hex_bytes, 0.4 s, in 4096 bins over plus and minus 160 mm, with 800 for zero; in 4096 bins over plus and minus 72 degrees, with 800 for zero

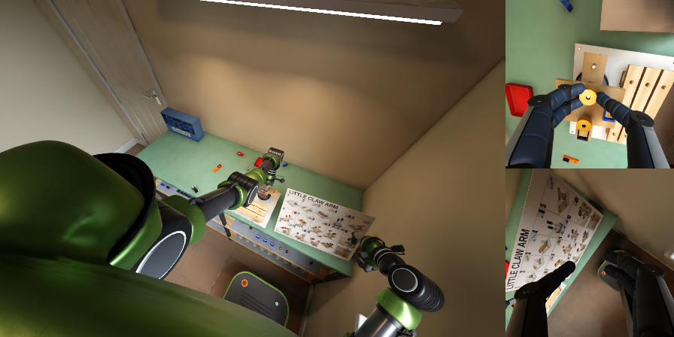R 384 673 138, 13 97 22, 21 19 -96, 41, tips 0 -30 145, 12 28 147, -12 29 147. L 98 881 541, 5 99 9, -42 10 -90, 15, tips 0 16 145, 12 -15 146, -12 -16 147. Base. Camera 1824, 0 79 61, 100 0 0

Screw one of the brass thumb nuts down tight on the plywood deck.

800800800800800800AB58008008008008008008008008007E97F9800803875C6AFF4800800800800800800800800800800800800
